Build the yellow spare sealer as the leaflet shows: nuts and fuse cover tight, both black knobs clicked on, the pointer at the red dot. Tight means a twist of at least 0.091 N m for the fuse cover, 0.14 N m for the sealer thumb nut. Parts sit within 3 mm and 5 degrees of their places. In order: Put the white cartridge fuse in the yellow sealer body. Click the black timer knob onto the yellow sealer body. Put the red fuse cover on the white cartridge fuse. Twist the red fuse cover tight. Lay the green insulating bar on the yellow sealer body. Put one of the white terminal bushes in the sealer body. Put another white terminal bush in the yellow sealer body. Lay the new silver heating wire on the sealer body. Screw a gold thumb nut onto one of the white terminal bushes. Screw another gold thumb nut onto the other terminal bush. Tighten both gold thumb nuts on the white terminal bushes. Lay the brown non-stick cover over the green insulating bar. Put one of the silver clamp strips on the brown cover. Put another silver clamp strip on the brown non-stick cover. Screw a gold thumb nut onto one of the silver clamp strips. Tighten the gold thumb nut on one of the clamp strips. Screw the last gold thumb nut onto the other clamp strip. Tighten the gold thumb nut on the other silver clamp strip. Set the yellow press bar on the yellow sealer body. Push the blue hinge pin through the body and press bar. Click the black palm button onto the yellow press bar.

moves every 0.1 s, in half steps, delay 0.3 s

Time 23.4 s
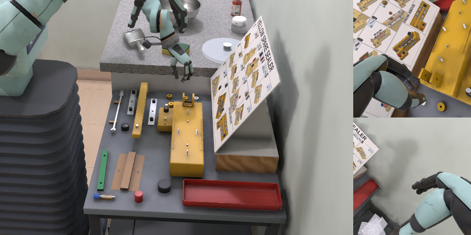C537 R497592461499600499600501496081t513490603i518589604m503589605e421593427 L514699583499600499415500553014t512474604i518448605m503447605e457631655

hold
hold
hold
hold
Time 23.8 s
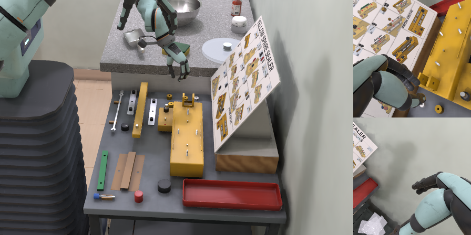C537 R491591455501600501600499496081t513490603i518589604m503589605e420592426 L510696579501600500415501553014t512474604i518448605m503447605e457631655

hold
R489496495 L479500488501506498500t500502500i500498500m500499500
L468510483500512500500t500507500i500492500m500493500
L454520476500518500500t500510500i500489500m500490500
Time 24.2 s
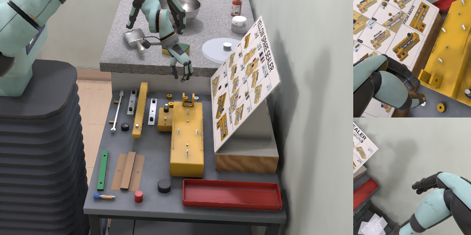C537 R494592458500600500600500496081t513490603i518589604m503589605e420593427 L512698581500600500415500553014t512474604i518448605m503447605e457631655

L438528468500524500500
L417534456500532500500
L400538449500538500500
L397540447500540500500
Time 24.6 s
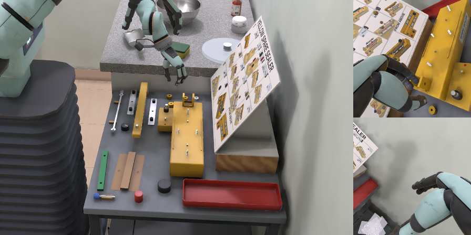C537 R493592457500600500600500496081t513490603i518589604m503589605e420593426 L505700577501600500420500559026t512480604i518441605m503441605e457633655

L398542445499540502500
L406540447499538502500
L416540454500534500500
L438542467500524500500e504536473
